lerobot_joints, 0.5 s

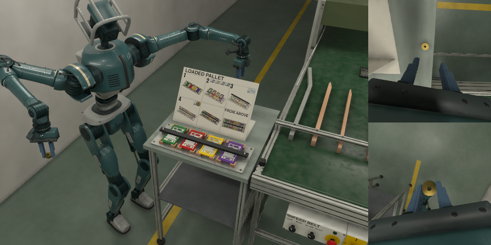R joints 62 144 -78 139 -89 63 49, 147 -502 141, 12 -16 -98, -76 -64 1, 27. L joints 111 57 -118 56 -75 88 -5, 522 523 177, 0 1 -100, 2 100 1, 44. Torso joints 455. Base. Camera 1270 -1005 1121, -48 64 -60, 80 59 -1
{"right_j1.pos": 62.4, "right_j2.pos": 143.7, "right_j3.pos": -78.4, "right_j4.pos": 139.0, "right_j5.pos": -88.6, "right_j6.pos": 62.6, "right_j7.pos": 49.4, "right_grip.pos": 24, "left_j1.pos": 111.4, "left_j2.pos": 57.2, "left_j3.pos": -117.9, "left_j4.pos": 55.9, "left_j5.pos": -75.4, "left_j6.pos": 88.4, "left_j7.pos": -5.2, "left_grip.pos": 40, "t1.pos": 454.6, "forward.pos": 0.0, "left.pos": 0.0, "turn_left.pos": 0.0}

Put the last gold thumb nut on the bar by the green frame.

{"right_j1.pos": 62.4, "right_j2.pos": 143.8, "right_j3.pos": -78.1, "right_j4.pos": 139.1, "right_j5.pos": -88.4, "right_j6.pos": 62.7, "right_j7.pos": 49.3, "right_grip.pos": 0, "left_j1.pos": 102.4, "left_j2.pos": 57.0, "left_j3.pos": -121.0, "left_j4.pos": 59.6, "left_j5.pos": -73.3, "left_j6.pos": 75.8, "left_j7.pos": -1.5, "left_grip.pos": 40, "t1.pos": 453.7, "forward.pos": 0.0, "left.pos": 0.0, "turn_left.pos": 0.0}
